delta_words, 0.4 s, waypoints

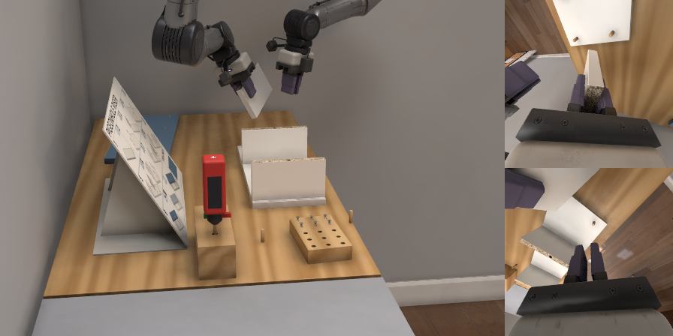R 96 519 1960, -17 98 -4, 62 14 77, 10. L -20 534 1976, 46 89 7, -85 41 34, 16. Base. Camera 1477, 0 36 93, 100 1 0

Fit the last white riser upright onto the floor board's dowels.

R right 4 down 2 near 4 tipaway 2 ccw 1 tipright 1 close 10 L right 3 down 19 near 13 tipaway 4 cw 25 tipleft 10 close 16 B500501500
